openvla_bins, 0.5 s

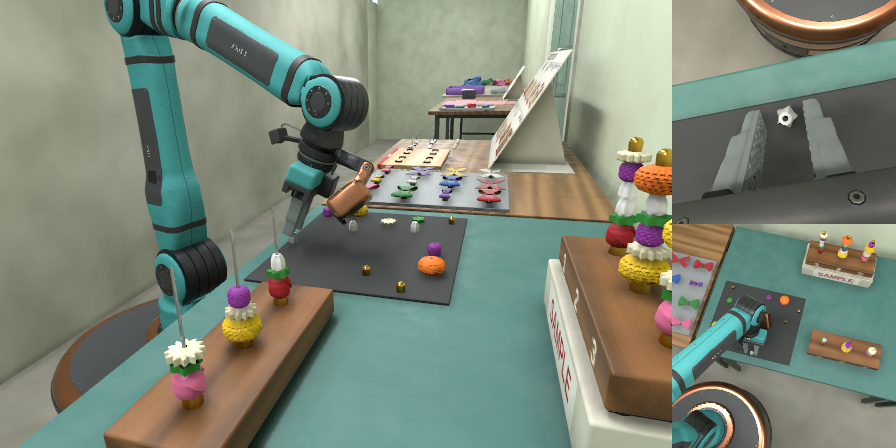R -74 2 821, -33 85 41, 30 -32 90, 29. Camera 301, -4 -95 -32

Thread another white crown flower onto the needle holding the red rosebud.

129 134 130 128 128 128 58
